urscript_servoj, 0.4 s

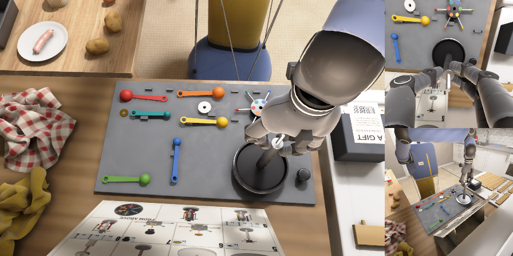R joints 121 -2 -110 67 -84 37 56, 841 155 1056, 0 0 -100, -16 99 0, 12, tips 0 -22 176, 15 10 177, -15 14 178. Torso joints 529. Base. Camera 1040 48 1555, -37 -12 -92, -21 98 -5
servoj([2.1154, -0.0328, -1.9263, 1.1714, -1.4615, 0.6417, 0.9789])
rq_move(235)
set_thumb([0.000, -0.022, 0.176])
set_index([0.015, 0.010, 0.177])
set_middle([-0.015, 0.014, 0.178])
set_torso([0.529])
set_base([0.000, 0.000, 0.0000])

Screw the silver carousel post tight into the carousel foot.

servoj([2.1118, -0.0358, -1.9229, 1.1677, -1.4673, 0.6301, 1.7492])
rq_move(255)
set_thumb([0.000, -0.014, 0.173])
set_index([0.015, 0.005, 0.175])
set_middle([-0.015, 0.006, 0.175])
set_base([0.000, 0.000, -0.0001])
